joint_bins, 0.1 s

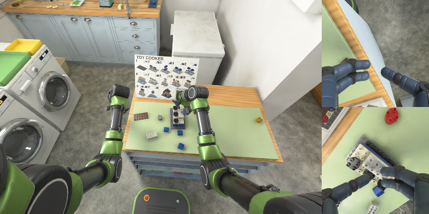R joints -11 17 92 24 -76 143, 601 -71 109, 0 0 -100, -65 -76 0, 18, tips 0 -18 129, 12 17 130, -12 17 131. L joints 3 14 92 -33 -83 -125, 582 307 84, -1 0 -100, 49 87 -1, 18, tips 0 18 129, 12 -17 130, -12 -17 130. Torso joints 746. Base. Camera 106 7 860, 56 5 -83, 9 -100 0

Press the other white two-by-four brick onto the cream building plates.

128 127 125 128 131 127 36 128 128 128 128 128 128 128 128 128 128 128 125 128 131 130 36 128 128 128 128 128 128 128 128 128 133 128 128 128
